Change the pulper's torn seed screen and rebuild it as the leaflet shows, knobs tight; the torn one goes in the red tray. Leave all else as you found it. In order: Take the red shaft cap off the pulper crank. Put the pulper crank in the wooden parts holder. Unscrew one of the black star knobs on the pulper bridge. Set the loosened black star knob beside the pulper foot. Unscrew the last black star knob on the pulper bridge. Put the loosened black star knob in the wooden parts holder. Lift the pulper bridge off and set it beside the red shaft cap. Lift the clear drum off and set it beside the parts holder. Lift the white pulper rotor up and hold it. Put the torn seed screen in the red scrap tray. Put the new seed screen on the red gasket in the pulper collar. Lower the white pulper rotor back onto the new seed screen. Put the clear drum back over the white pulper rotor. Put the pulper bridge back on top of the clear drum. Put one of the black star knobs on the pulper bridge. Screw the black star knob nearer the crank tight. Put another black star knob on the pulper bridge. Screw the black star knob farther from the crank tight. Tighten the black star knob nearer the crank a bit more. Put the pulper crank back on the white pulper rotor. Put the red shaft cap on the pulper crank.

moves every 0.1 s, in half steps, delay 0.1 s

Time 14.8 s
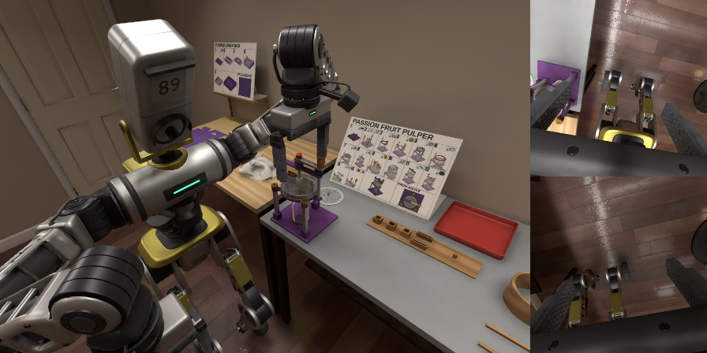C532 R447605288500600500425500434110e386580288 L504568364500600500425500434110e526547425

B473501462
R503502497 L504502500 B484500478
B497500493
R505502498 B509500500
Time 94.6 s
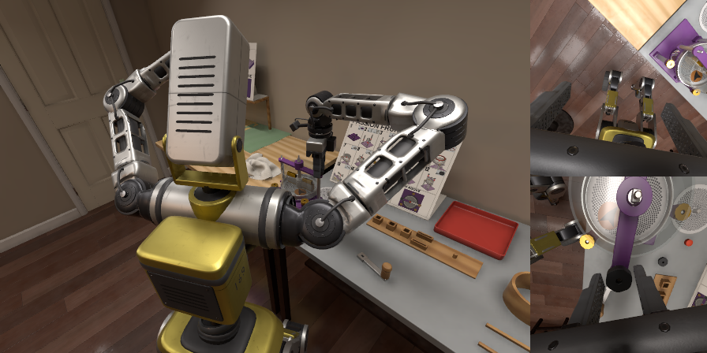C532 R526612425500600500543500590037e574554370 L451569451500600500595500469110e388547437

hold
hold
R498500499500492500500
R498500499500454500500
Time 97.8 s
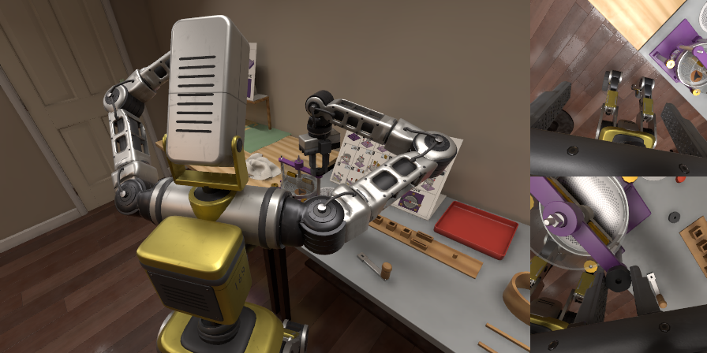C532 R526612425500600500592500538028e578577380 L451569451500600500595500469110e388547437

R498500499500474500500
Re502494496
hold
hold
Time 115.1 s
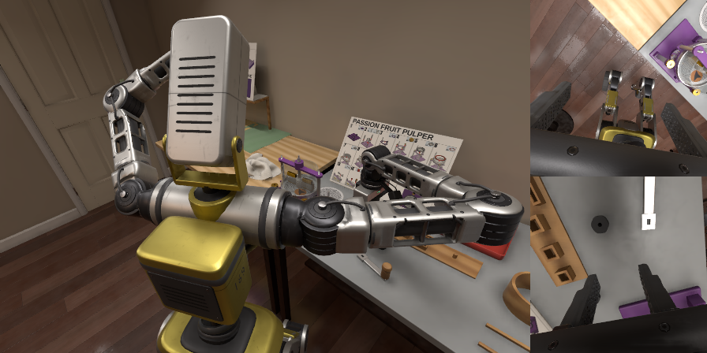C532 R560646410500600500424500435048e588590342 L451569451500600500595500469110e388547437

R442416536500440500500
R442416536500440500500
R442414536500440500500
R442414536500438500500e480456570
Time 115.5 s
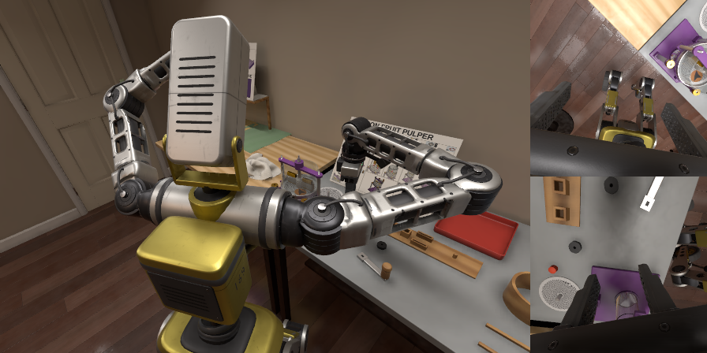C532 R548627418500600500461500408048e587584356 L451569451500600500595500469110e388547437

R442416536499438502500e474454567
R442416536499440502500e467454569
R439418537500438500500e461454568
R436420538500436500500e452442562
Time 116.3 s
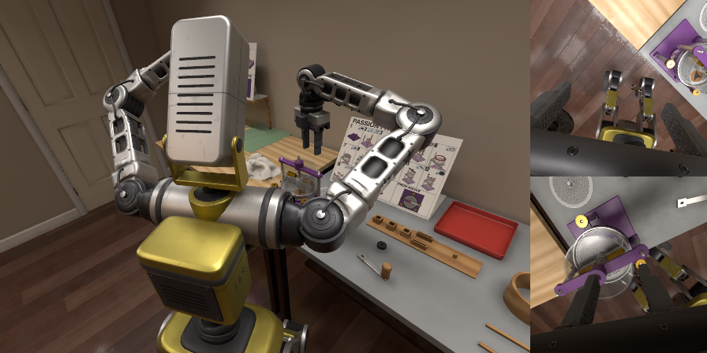C532 R519596435500600499552499415048e570561384 L451568451500600500595500469110e388547436

R459558526502470501500e481522535
R485564509
R499558502
R502546501500500500500
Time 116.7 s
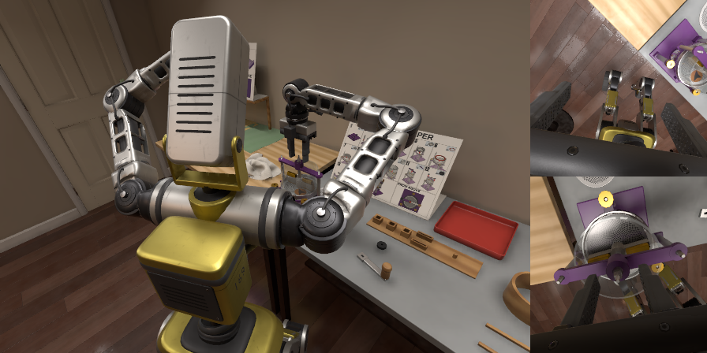C532 R512608440500600500567500426048e565564393 L451569451500600500595500469110e388547436

R500526500
hold
hold
hold
R500500500500500500460
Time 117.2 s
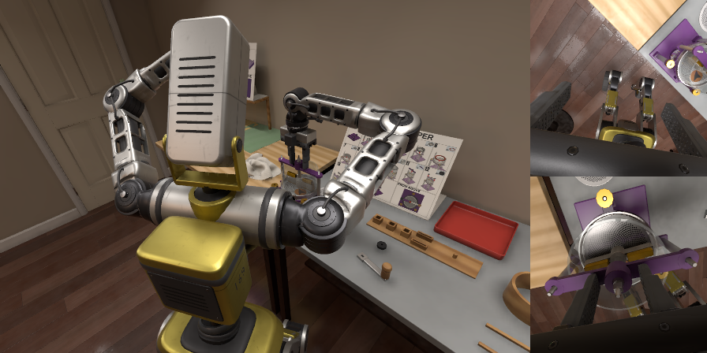C532 R512613440500600500568500426048e566567393 L451569451500600500595500469110e388547436

R500500500502500501460
R500500500502500501464
hold
hold
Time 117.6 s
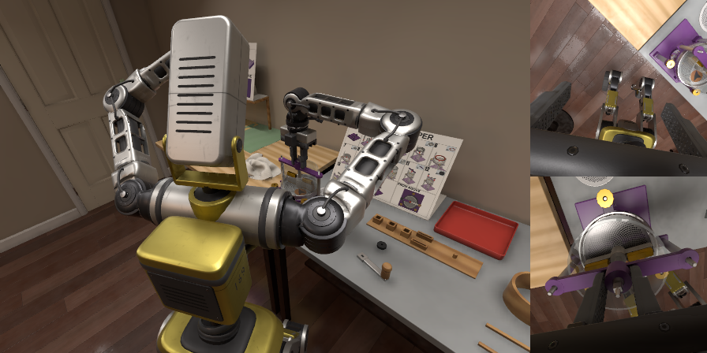C532 R512612440500600500568500426029e566567393 L451569451500600500595500469110e388547436

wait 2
R500490500
R500478500
R500470500
R500468500
R499462502
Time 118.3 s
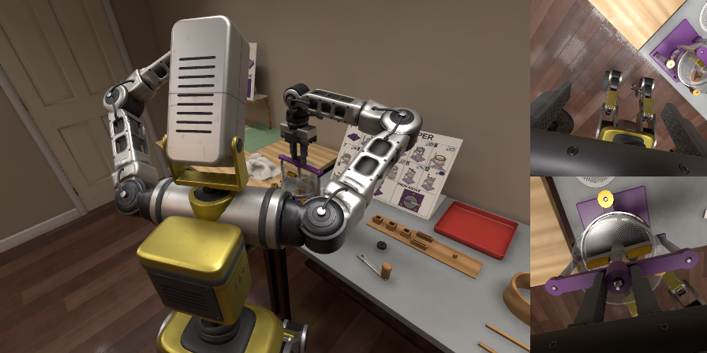C532 R512609440500600500568500426029e566566393 L451569451500600500595500469110e388547436

R500454500
R500450500
R500454500
R500472500
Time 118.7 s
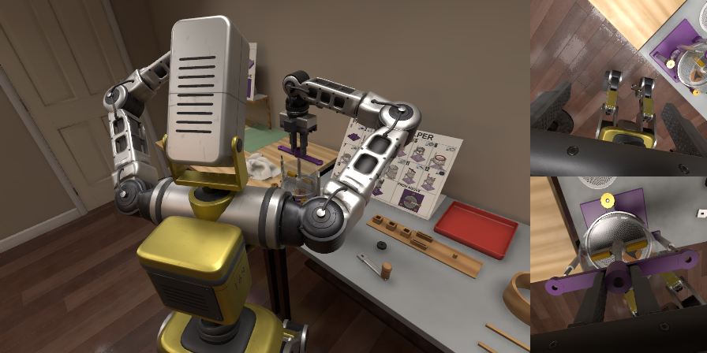C532 R512599440500600501568500426029e564562393 L451569451500600500595500469110e388547436

hold
hold
hold
R532500507500522500500
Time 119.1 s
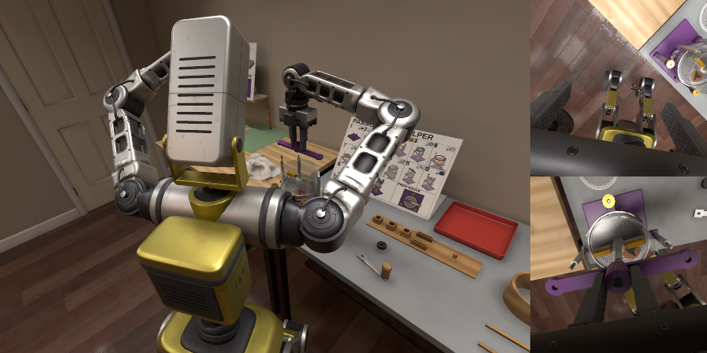C532 R512596440500600500568500426029e563561393 L451569451500600500595500469110e388547436

R568500513500546500500e524500473
R594502520499562502500e532502466
R602506521500570500500
R600522520500576500500
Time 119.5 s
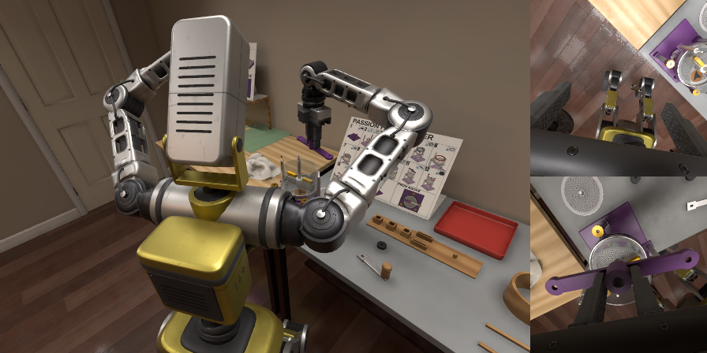C532 R527596443499600500538500407029e567561388 L451569451500600500595500469110e388547436

R592542519500580500500
R580564516498580499500
R567580515501580498500
R554590512501576498500
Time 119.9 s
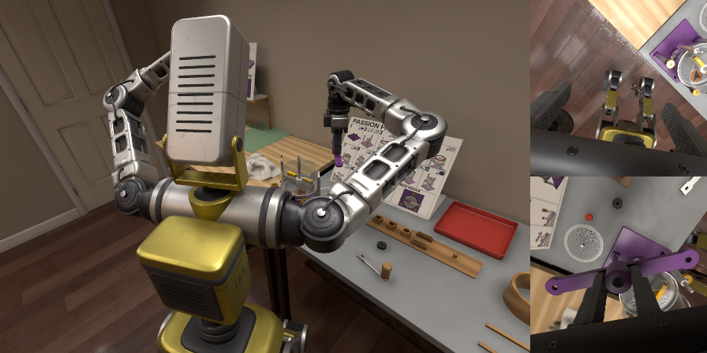C532 R546607447499600500479499402029e573566383 L451569451500600500595500469110e388547437

R544596508500572500500e516528487
R540598508500570500500e514532493
R537598509500570500500e512538498
R537600509500570500500e509536499
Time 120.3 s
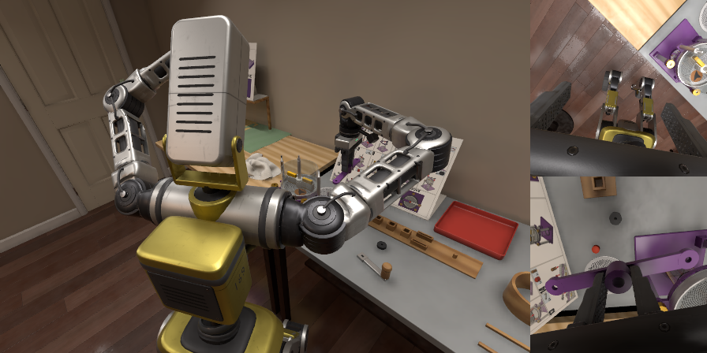C532 R555625449500600500436500423029e577574380 L451569451500600500595500469110e388547436

R538600507501570498500
R538598507501570498500
R538598507502568501500
R536594508502562501500
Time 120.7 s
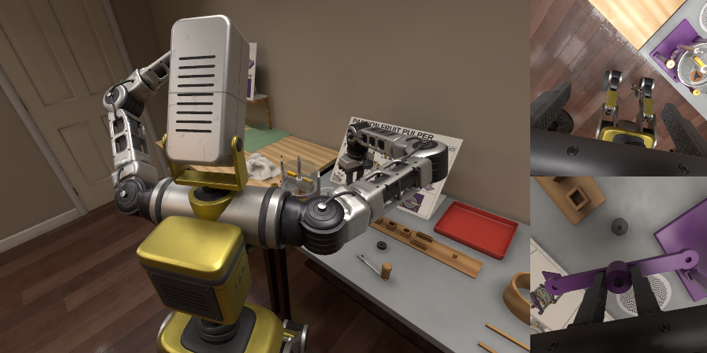C532 R564650451500600500404500472029e579582381 L451569451500600500595500469110e388547437

R530590506501554498500
R516572502501534498500
R506554500
R502538501500502500500
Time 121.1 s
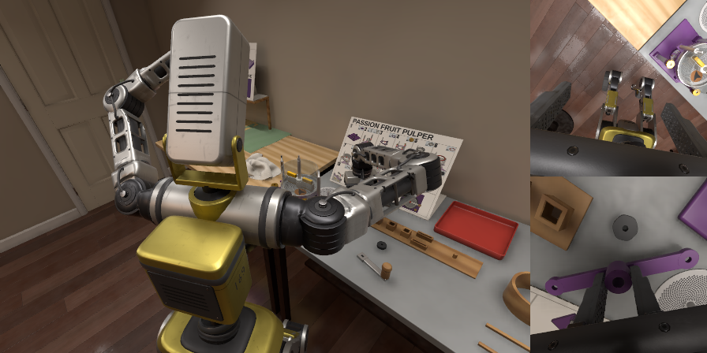C532 R569667452500600500400500504029e578590383 L451569451500600500595500469110e388547437

R500528500
R500514500
hold
hold
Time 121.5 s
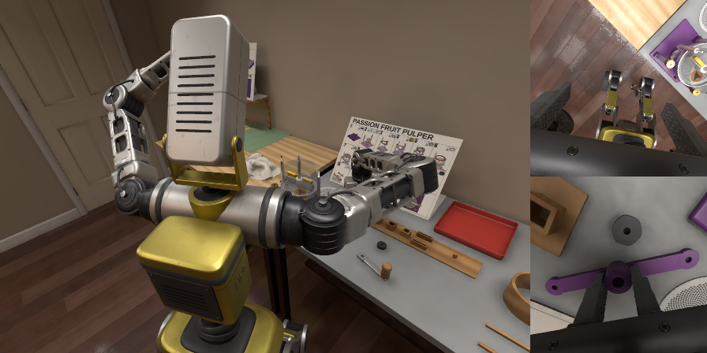C532 R569672452500600500400500505029e577593384 L451569451500600500595500469110e388547437

R498502499500500500519
hold
R500500500
hold
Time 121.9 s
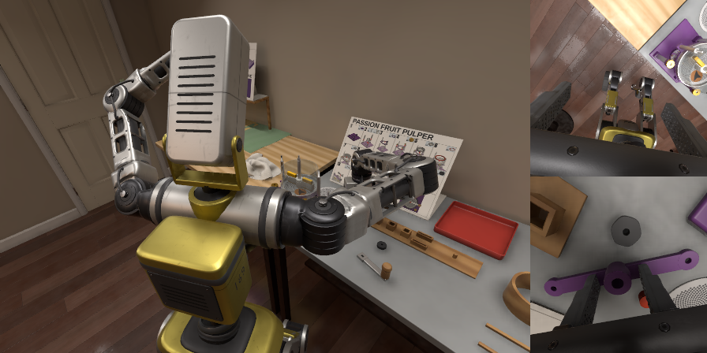C532 R569673452500600500400500505048e577593384 L451569451500600500595500469110e388547437

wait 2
R498466499500498500524
R496430500500492500500
R484408498500476500500e506452485
R472404495500458500500
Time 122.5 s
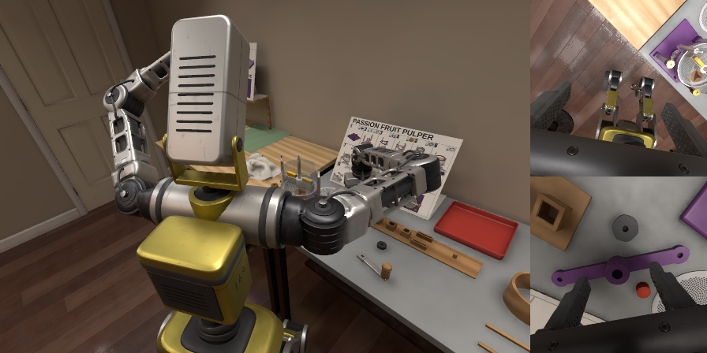C532 R569665452500600500400500502072e578590383 L451569451500600500595500469110e388547437

R464400492500446500500
R463398491500440500500
R460396492498438499500
R458398491498438499500
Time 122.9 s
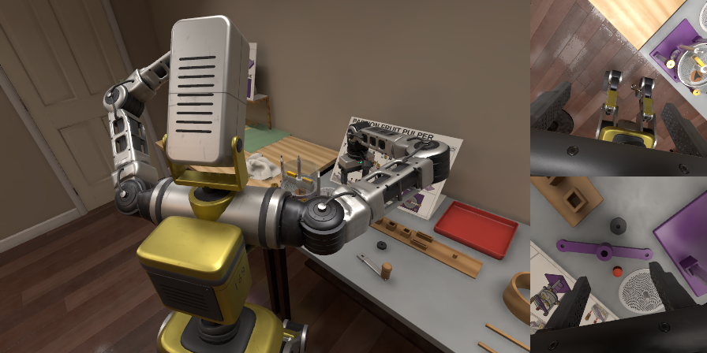C532 R562644450500600501406500465072e579580380 L451569451500600500595500469110e388547437

R458398491499440502500
R458398491499440502500
R457400493498438499500e482456508
R452404491498436499500
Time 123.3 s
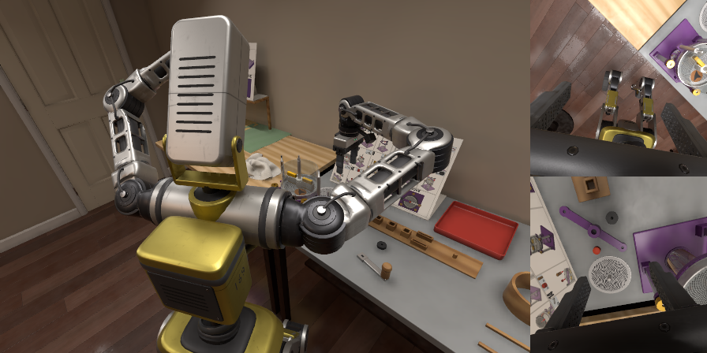C532 R553621448500600501431500427072e577573380 L451569451500600500595500469110e388547437

R440410488500432500500
R428422485500430500500
R413444481500430500500
R402466481500430500500
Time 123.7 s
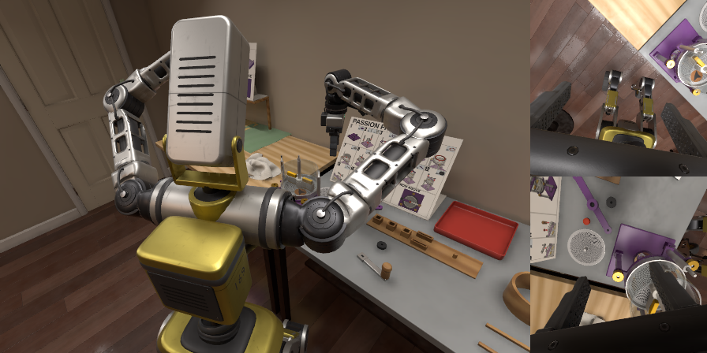C532 R540602446500600501475501403072e572564383 L451569451500600500595500469110e388547437

R396486478498434499500e468482530
R398504479497440501500e467488532
R422540485499458502500
R454574490499474502500
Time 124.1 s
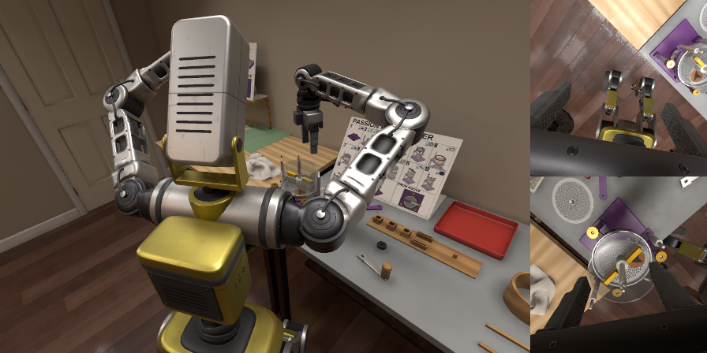C532 R518598441500600500524500403072e565560389 L451569451500600500595500469110e388547437

R480582496
R494572500
R500558500500500500500
R503546499
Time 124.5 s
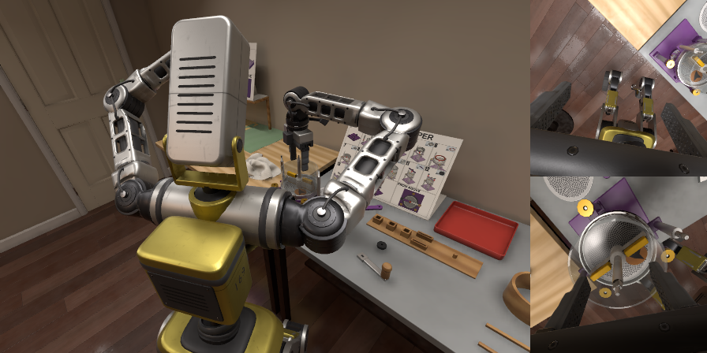C532 R512613440500600500536500407072e566567393 L451569451500600500595500469110e388547436

R500526500
hold
R500500500
hold
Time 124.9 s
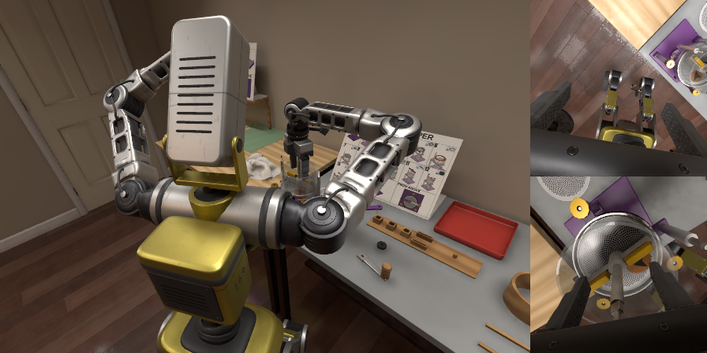C532 R512620440500600500536500407072e567570393 L451569451500600500595500469110e388547436

hold
hold
R499500502500500500531
R501500503
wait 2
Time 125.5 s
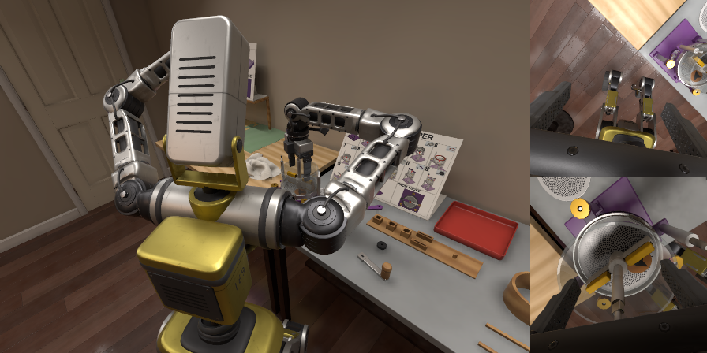C532 R512620440500600500536500407100e567570393 L451569451500600500595500469110e388547436

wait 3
R500488500
R500474500
R500458500
R498448499e492470494
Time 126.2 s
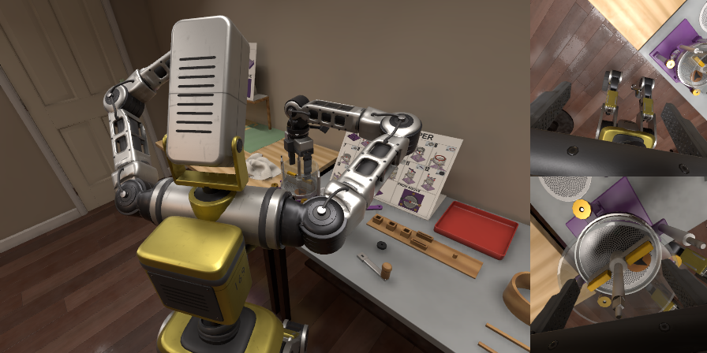C532 R512617440500600500536500407100e566569393 L451569451500600500595500469110e388547436

R500428500
R500412500
R500406500
R500410500e478452491
